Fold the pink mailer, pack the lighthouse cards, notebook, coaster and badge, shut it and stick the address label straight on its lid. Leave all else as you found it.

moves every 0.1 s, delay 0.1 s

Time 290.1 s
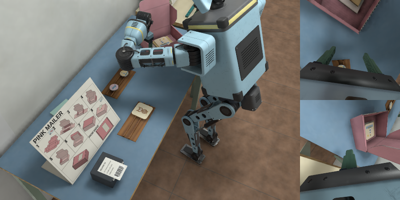C549 R568779666446579470431438462000e674722678 L484779591501600500574500433086e464734517

L469508472500493501497e501496466
L469509471499493501500
L470510471500493500500
L470512471500493500500
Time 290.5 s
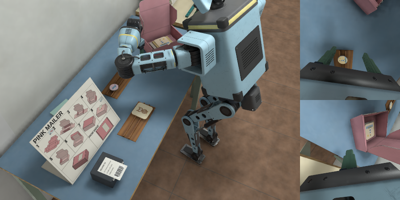C549 R568779666446579471431438462000e674722678 L471782579500600500582500442082e464733503

L470514471500493500500
L470515471500493500503
L474514474500494500500
L485508485500496500496
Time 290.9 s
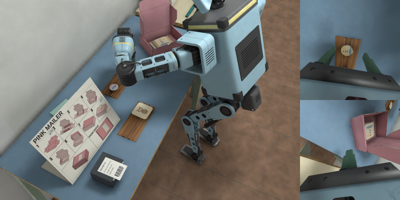C549 R568779666446579471431438462000e674722678 L458788567501600500587500451085e467734490

hold
L500500500
hold
hold
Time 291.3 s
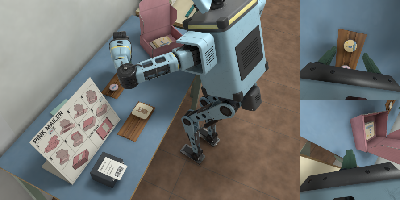C549 R568779666446579471431438462000e674722678 L454790563501600500589500454081e468734487

hold
L501510500500500500496
L501519500
L501523500500500500496
L501521500500500501497
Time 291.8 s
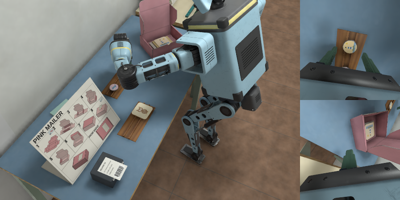C549 R568779666446579471431438462000e674722678 L454794563501600500589499454077e468735487

L501519500
L500516500500500500500
L500512500
L500509500
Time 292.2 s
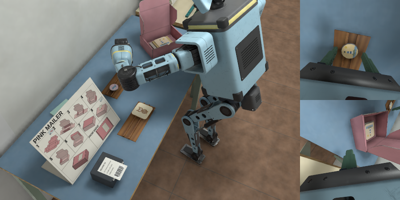C549 R568779666446579471431438462000e674722678 L454803563500600500589500454074e469738488

L500505500
hold
L500500500
hold
L500500500500500500496
hold
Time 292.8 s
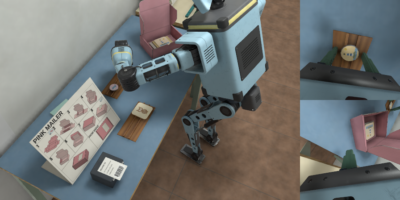C549 R568779666446579471431438462000e674722678 L454805563500600500589500454074e469739488

L500500500500500500496
L500500500500500500496
hold
L500500500500500500496
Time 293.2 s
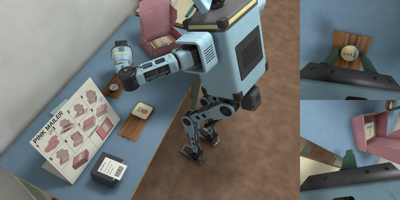C549 R568779666446579471431438462000e674722678 L454805563500600500589500454066e469739488

hold
L500500500500500500496
hold
L500500500500500500496
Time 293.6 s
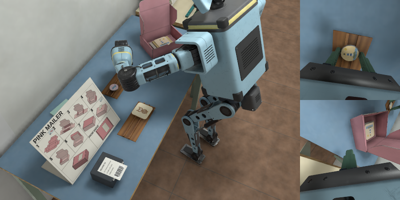C549 R568779666446579471431438462000e674722678 L454805563500600500589500454058e469739488

hold
L500500500500500500496
hold
L500500500500500500496
L500500500500500500505
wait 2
L501483501500501500500e498491500
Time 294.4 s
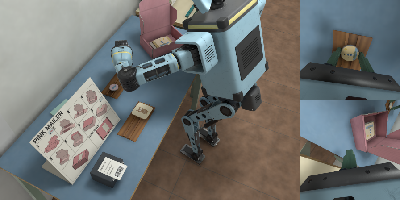C549 R568779666446579471431438462000e674722678 L454805563500600500589500454054e469739488

L504466504500502500500
L512461513500503500500
L521468522500504500500
L526475526499506500500
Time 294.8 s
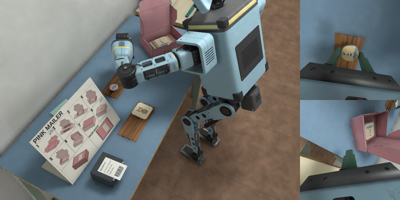C549 R568779666446579471431438462000e674722678 L458792567500600500587500451054e468735489

L527480526499507500500
L528484528500508500500
L529486529500509499500
L531488530500509499500e496497533
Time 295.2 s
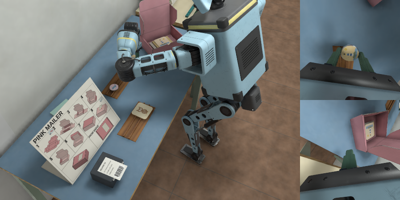C549 R568779666446579471431438462000e674722678 L470784578500600500581500442054e465735500

L531489529500509500500
L532492529501509500500
L534496529500510500500
L534496528500510500500
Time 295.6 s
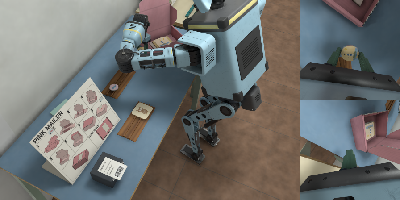C549 R568779666446579470431438462000e674722678 L484780591500600500573500431054e464734515

L535496527500511500500
L535496526500511499500
L536497527500511499500
L534499529501509500500
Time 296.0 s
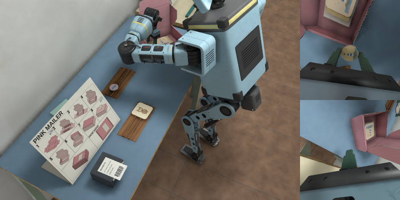C549 R568779666446579471431438462000e674722678 L499778602500600499560499420054e466735531

L533500531501507500500
L531501532500505500500
L529502534500504500500
L523504533501504500500
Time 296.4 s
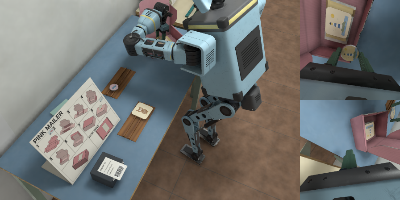C549 R568779666446579471431438462000e674722678 L513778615500600499552499415054e473735548

L516508533
L504514536
L495519537
L494523525
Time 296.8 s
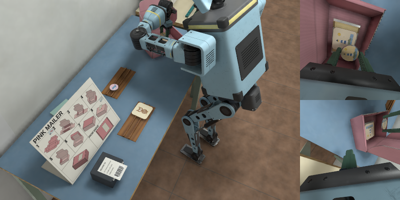C549 R568779666446579471431438462000e674722678 L518783630501600500550499413054e481736562

L497525510
L499524502
L499522501
L499518501
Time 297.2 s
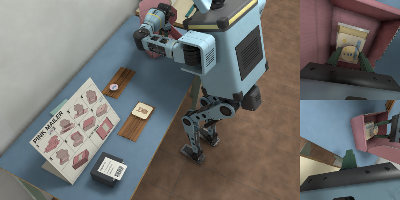C549 R568779666446579471431438462000e674722678 L517793635500600500550500413054e485740565

L499513500
L500508500
L500505500
L500502500
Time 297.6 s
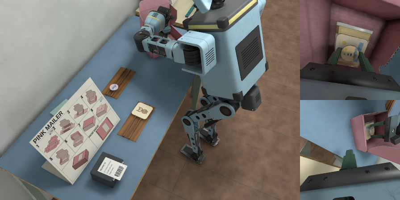C549 R568779666446579471431438462000e674722678 L517798635500600500550500413054e485743565

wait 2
L500501500
L500502500
L500504500
L501504500
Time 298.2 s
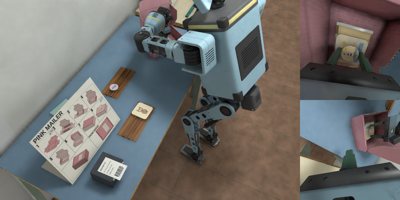C549 R568779666446579471431438462000e674722678 L517799635500600500550500413054e486743565

L500504500
L500503500
L500500500
hold
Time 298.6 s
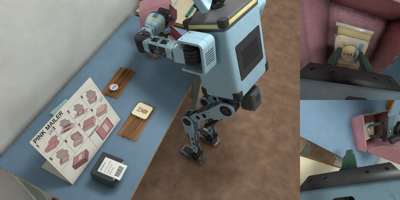C549 R568779666446579471431438462000e674722678 L517800635500600500550500413054e486744565

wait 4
L499500500500500500514
L499500500500500500511
hold
hold
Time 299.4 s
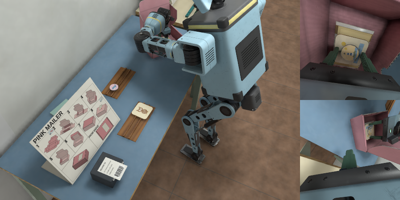C549 R568779666446579471431438462000e674722678 L517800635500600500550500413065e486744565

L500499500
R497501503496502498500 L500489500500501500500
R493503507491504495500 L501476499500501500496
R490504509489505494500 L501469497
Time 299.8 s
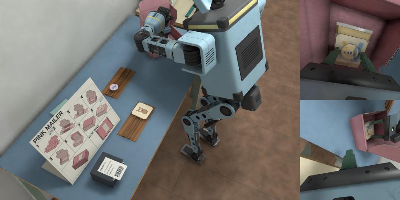C549 R567779667447578468429438466000e673722678 L517797635500600500549500413061e485743565

R489504509488505494500 L501469495499500501495
R489503508488505494500 L502469494
R489504507488506494500 L503468493500500500495
R488504507489506494500 L502468493501500498500
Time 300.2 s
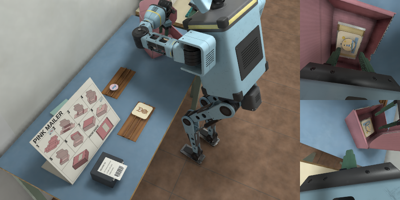C549 R563781671451576458422440483000e665722682 L518783633500600500549500413052e484736565

R487504506489505494500 L500468495503501497496
R487505506488505494500 L498468496504501496500
R487505507488505494500 L497468496505501495495
R487505507489506494500 L496467496506501495500
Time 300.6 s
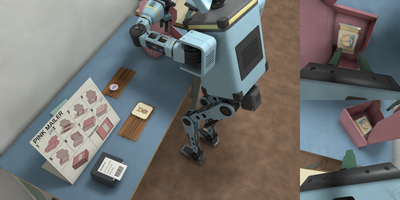C549 R557783674454572449416446500000e657724686 L518769631504600505548502412043e480731562

R488505506489506494500 L495467496506501495497
R488505506489505494500 L495468496506501495500
R487504506488505494500e478503504 L496469497506501495500
R486505506488505494500 L495469499507501494500
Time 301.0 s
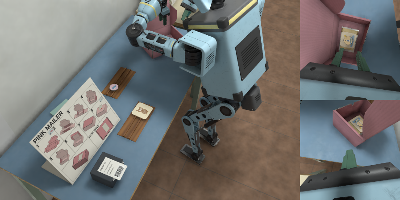C549 R552785676456567440412455515000e649726688 L516755629512598514547507412040e476726557

R486505507489506494500 L494469501507501494500
R485506506489506494500 L491469503507501494500
R485505505488505494500 L489467504507501494500
R484506504488505494500 L488468504507501494500
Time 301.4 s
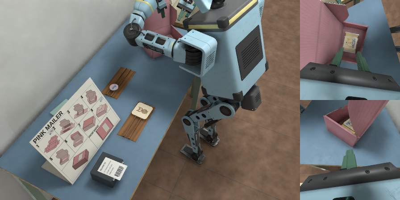C549 R546787679456559433410467530000e639729689 L513741630521595524547512412040e474723553

R483506502489506494500 L488470505507501494500
R482505501489506494500 L487473507507501493500
R481505500488505494500 L485473509508501493500
R479505497489505494500 L481476514509501493500
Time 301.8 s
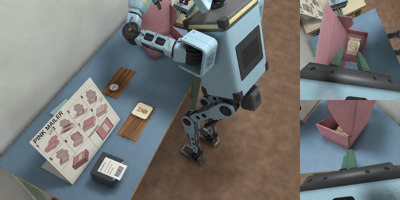C549 R538789680455551426411482541000e629733689 L507729632531589533547516413040e472720551

R477506492490505495500 L479480518509501493500
R472506486491504495500e473508495 L480489520506501495500
R466506481492504496500 L481497522505500497500
R467503475495503497500 L482506524503500498500
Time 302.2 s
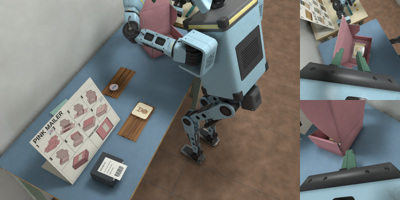C549 R527792676454543422413495549000e618738687 L499722640539582542547521414040e473719552

R474502471497502498500 L483511525502500498500
R485500479 L489509518
R495500492 L496504508501500500500
hold
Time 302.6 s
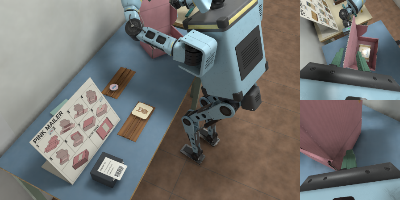C549 R518793666453541421414500551000e610740685 L493725649541580544547522415040e476719558

hold
hold
hold
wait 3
R500500499 L503506504499500499503
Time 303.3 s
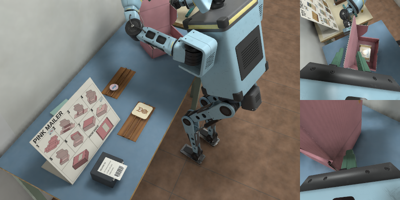C549 R518793667453541422414499551000e610740685 L493725649541580544547523415040e476719558

R500500497 L506513508499500499497
R500501496499501500500 L508517510499500499500
R500501496 L507515510498500499500
R499501496 L507516510
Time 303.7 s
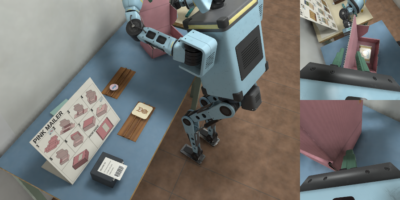C549 R518793665453540422414500551000e611740685 L495729652542580543547521415037e478721560

R499501497 L508516510499501499497
R500501497500500499500 L507517509498501499500
R500500497 L507514508499500500480
L507509501502500501500
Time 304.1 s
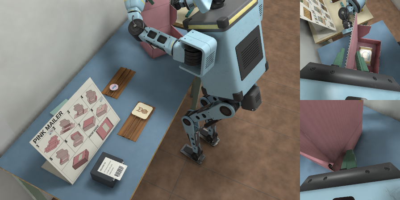C549 R517793664453540422414500552000e611741685 L498736656543581540547518413034e480723563

L506503493505500503489
L504502490508500505500
L504502491511500506500
L503503493512500507497
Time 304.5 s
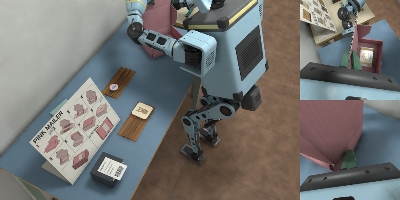C549 R518793664453540422414500552000e611740685 L501738654540579546546526415010e478727559

L502504495513500507500
L501503496513500507500
L501503496513500507500
L499500501497500498500
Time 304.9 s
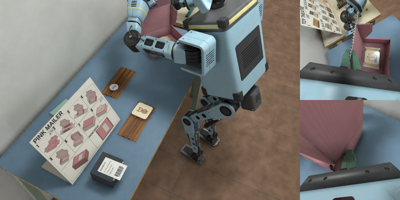C549 R518793664453540422414500552000e611740685 L502739652533573559542545421006e473733551

hold
hold
L499500501501499501503
hold
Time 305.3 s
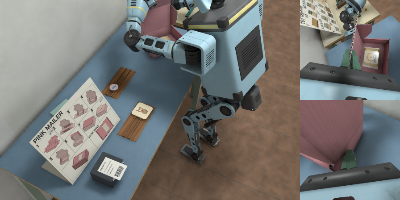C549 R517793664453540422414500552000e611740685 L502739652535575557543541420005e474732552

L499500500502500501500
L499501498506500504500
L499501496510499506500
L499502495512499507500
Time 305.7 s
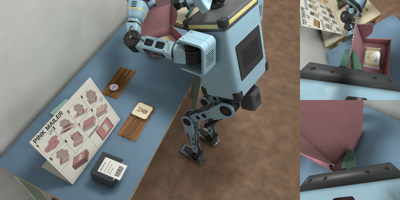C549 R517793664453540422414500552000e611740685 L502739652533573560542545421009e473733551

L499502496513499507500
L500503496513499507500
L500504496512499507497
L500505496512499507507
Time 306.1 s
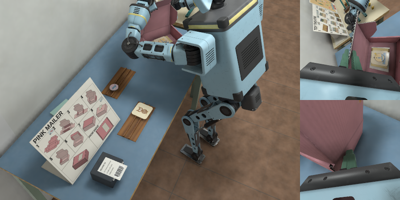C549 R517793664453540422415500552000e611740685 L503739650526564573538563432010e471738543

L499505497512500507500
L500504497512500507500
L500505497512500507500
L500505497512500507500
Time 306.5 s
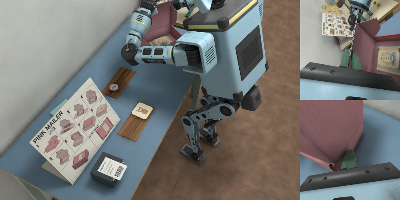C549 R518793664453540422414500552000e611740685 L503740648520553583531577444009e470744537

L500506498512500506500
L500506498512499506500
L500505498512499507500
L500505498512500507500
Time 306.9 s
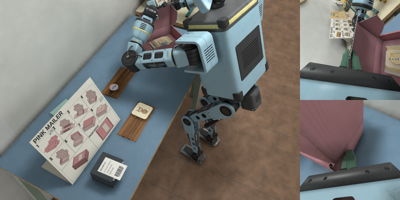C549 R518793664453541422414500552000e611740685 L504742647515539591523588458008e471751531

L500505498512500507500
L500505498512500507500
L500505499512500507500
L500505499512500507500
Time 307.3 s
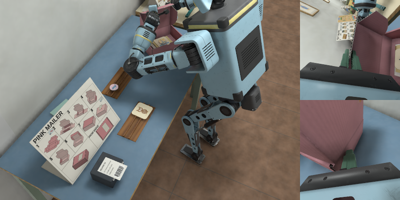C549 R518793664453541422414500552000e611740685 L505743646512524596513596475008e474759526

L500505499512500507500
L500505499513500506500e516526492
L500505500511500505500e518527494
L499504500506500503500
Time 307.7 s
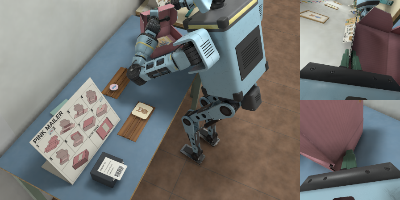C549 R517793664453540422414500552000e611740686 L505745646511507599504600492008e478768522

hold
hold
L498499502494499497514
L498497504488499493507
